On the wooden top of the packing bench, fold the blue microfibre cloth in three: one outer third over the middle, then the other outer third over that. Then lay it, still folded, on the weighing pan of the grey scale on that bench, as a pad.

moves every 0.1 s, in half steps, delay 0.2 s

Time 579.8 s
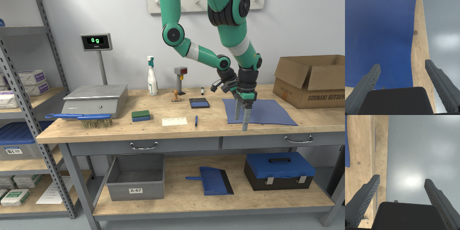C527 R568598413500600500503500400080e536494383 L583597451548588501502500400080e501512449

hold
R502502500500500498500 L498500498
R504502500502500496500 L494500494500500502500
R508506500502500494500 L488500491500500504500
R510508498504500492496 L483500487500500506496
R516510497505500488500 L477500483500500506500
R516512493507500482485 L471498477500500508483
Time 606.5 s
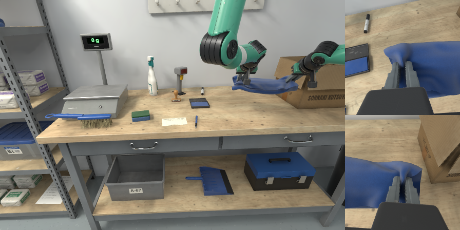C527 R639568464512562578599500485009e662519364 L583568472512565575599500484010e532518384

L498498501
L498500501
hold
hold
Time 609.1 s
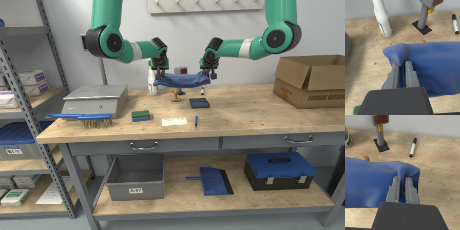C527 R536565490496562578600500504009e578514398 L479564488497565576600500504010e447513392

B508565520
B507561519
B507557517
B506551516
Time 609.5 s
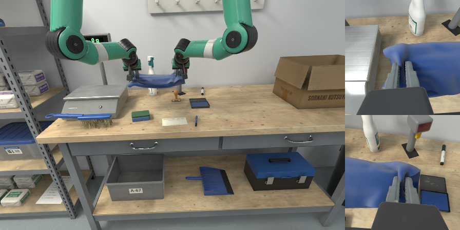C527 R502565494492562578599500510009e550514405 L446564488493565576599500510010e420513390

B506545514
B505539513
B504532510
B503525508
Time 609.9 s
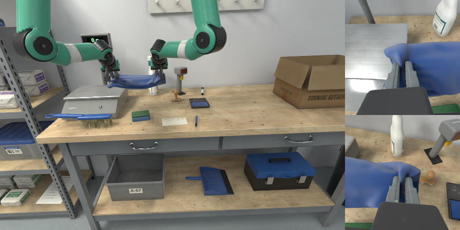C527 R476565496488562577599500515009e529514409 L420564488489565575599500515010e399513388

B502518505
B501511503
hold
hold
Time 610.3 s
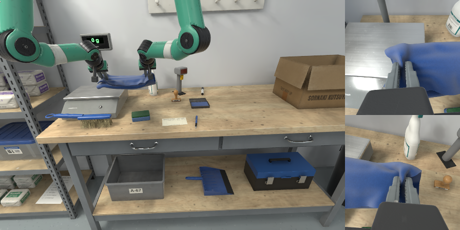C527 R463565497486562577598500517009e517514411 L407564487487565575599500517010e389513387

hold
hold
hold
L500500500
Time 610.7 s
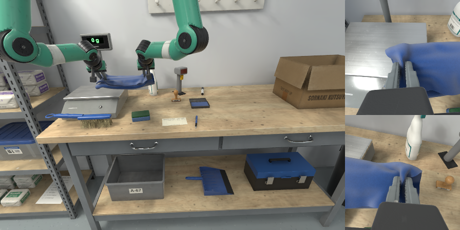C527 R462565497486562577598500518009e517514411 L407564486487565575598500517010e388513387

R496500502 L496500502
R483498507504500500500 L483500509498500500500
R467498514510498501500 L467498520496498500500
R446496522516496503500 L444498532494496500500
R428498527516494503500 L425498543492494499500
R414498532512494503500 L410498552492494499500
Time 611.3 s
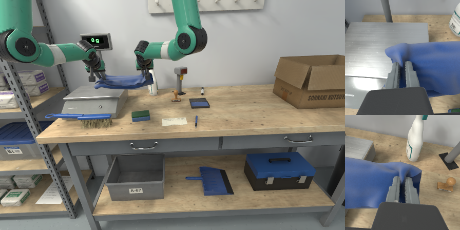C527 R460565498486560579598500517009e515515413 L404564488487566574599500517010e390513386

R405498536506494500500 L402498557492494499500
R403502537500492500500 L398502561492492499500
R401506537494492500500 L398506561494492500500
R401512537488490497500 L398512561494492500500
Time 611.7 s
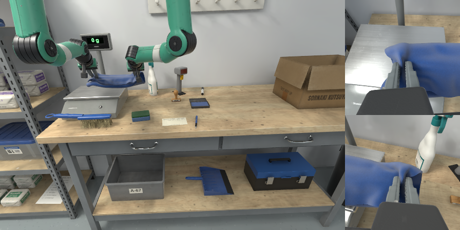C527 R446564503483553583598500520009e506517420 L390564496486569571598500520010e401515392

R401518537484492497500 L400520559494492500500
R403530537478492494500 L400530555490492499500
R411540538472494494500 L408540550488494499500
R426550533466496492500 L425546539486496497500
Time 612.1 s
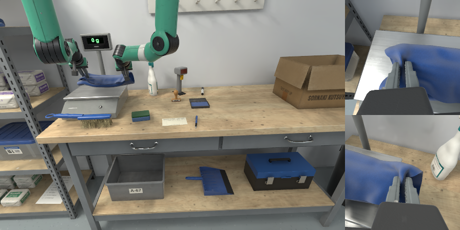C527 R428566510480558579597500524009e491517430 L372566507484572567597499524009e401518408

R444552526465498490500 L444548528484498497500
R463548517467498490500 L463546517484498497500
R477544512470498492500 L475542510486498497500
R485544509474498494500 L485544507486498497500
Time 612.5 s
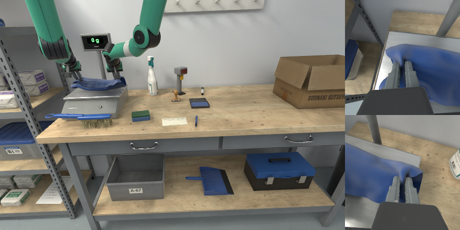C527 R414574516482571568596500526009e473511442 L358574515484577561596500526009e394516423

R492544505480500495500 L490544503486500497500
R494538504 L494538504490500497500
R498530500 L496528500
R500518498 L498516500
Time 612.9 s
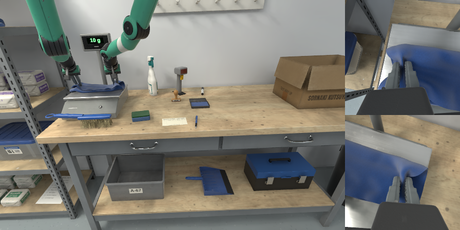C527 R411582518485582555596500527009e463503451 L354582517485583554596500527009e390514431

L500508498498500500500
hold
hold
R506502500500498500510 L494502500500498500510
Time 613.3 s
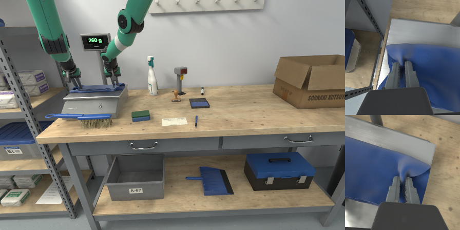C527 R410586518485583554596500526009e459499455 L354586517486584553596500526009e389513433

R510502499500498500527 L490502499500498500526
R514502499 L486502499
R514500499500500500538 L486500499500500500528
R514500501 L486500499
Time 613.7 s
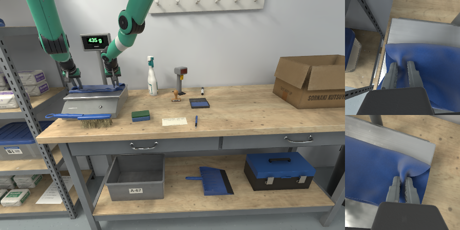C527 R411586518485583554596500527015e460500454 L353586517486584552596500527024e388513434

R512498501 L488498499
R510488501502500500500 L492488499502500502500
R506474498506500500505 L496474500506500502505
R504456494514500503500 L502456496510500503500
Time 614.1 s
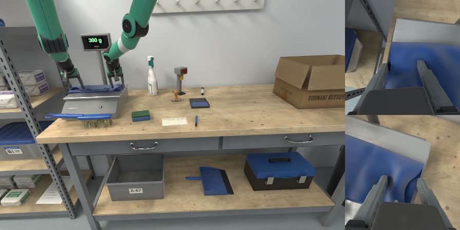C527 R413586518485583554596500527053e464503452 L351586517486584552596500527052e387513434

R505442492522500506505 L505442492514500503505
R507436488530500508500 L509438489518500505500
R511438485535500510500 L511438485520500505500
R514438479537500511500 L515440481522500506500
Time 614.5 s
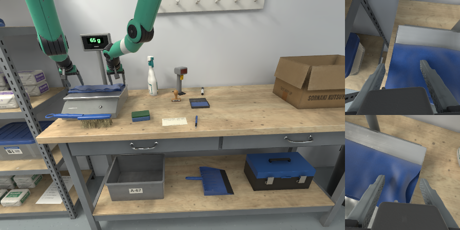C527 R414579517483579559596500527063e470508447 L350579516484581556596500527062e389514430

R516440475539500511500 L516440477522500506500
R518442471535500510500 L518446473520500505500
R518450471531500510500 L518452473516500505500
R516462477526500508500 L516464477512500503500
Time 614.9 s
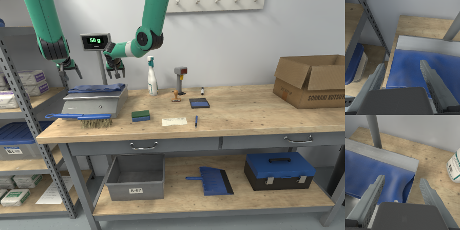C527 R417568514479564574596500527063e479514437 L353568513482573566596500527062e395517420

R511474483520500505500 L511476485508500503500
L507488492
hold
hold
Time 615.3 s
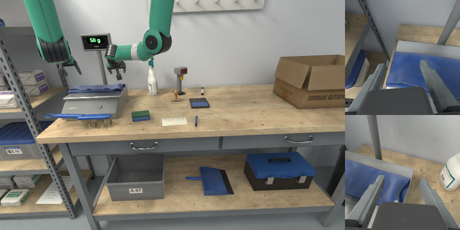C527 R420561510476550584596500527063e487516431 L356561509480567571596500527062e399518413

hold
L500500500
hold
hold
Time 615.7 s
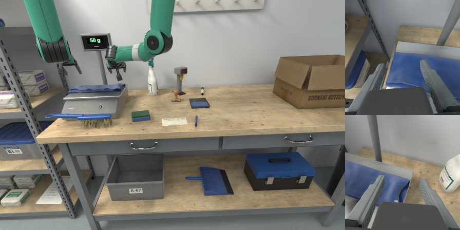C527 R420560509476548585596500527063e487517430 L356561508480567572596500527062e400518412

hold
hold
hold
hold
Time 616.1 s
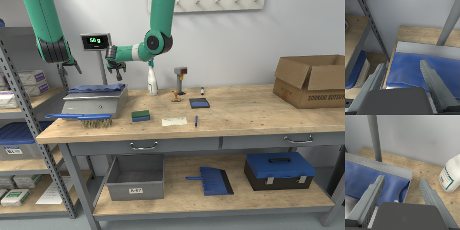C527 R420560509476548585596500527063e487517430 L356561508480567572596500527062e400518412

hold
hold
hold
hold
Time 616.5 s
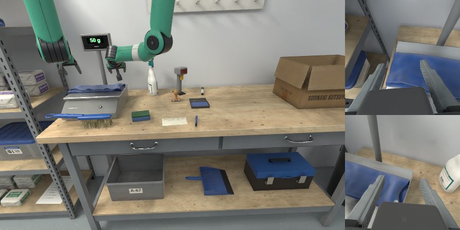C527 R420560509476548585596500527063e487517430 L356561508480567572596500527062e400518412

done
